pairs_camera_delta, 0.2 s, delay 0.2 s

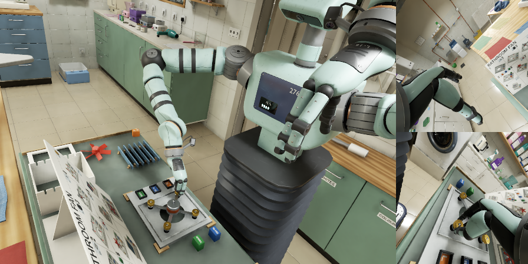R -64 194 861, -13 85 51, 31 53 -79, 5, tips 9 28 104, 14 53 105, 5 37 53. L 131 6 309, -14 85 50, 75 -24 62, 81, tips 13 10 103, 18 -89 104, 3 -90 105. Base. Camera 1512, 14 -85 -51

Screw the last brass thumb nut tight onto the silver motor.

R: position x=-4 y=-1 z=-1 rotation rx=-1.5 ry=+8.2 rz=+5.4 grip=-5 thumb thumb_x=+12 thumb_y=+38 thumb_z=-24 index index_x=+8 index_y=-39 index_z=-26 middle middle_x=+0 middle_y=+0 middle_z=+0 | L: position x=+0 y=+1 z=-1 rotation rx=+0.0 ry=+0.0 rz=-0.1 | base forward=+0 left=+0 turn_left=+0.0
